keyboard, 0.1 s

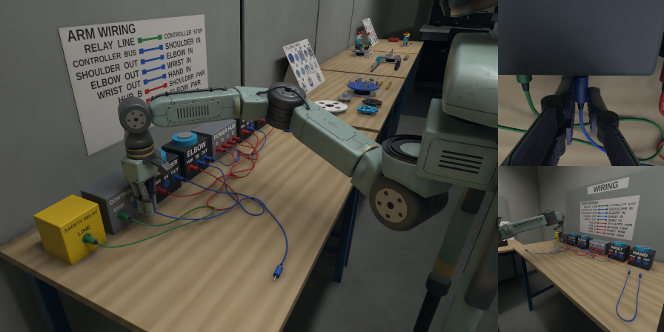R -255 493 729, 0 100 0, 46 0 89, 12. Base. Camera 547, 0 46 89, 100 0 0

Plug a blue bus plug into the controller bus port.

> a1 r1 w1 x12
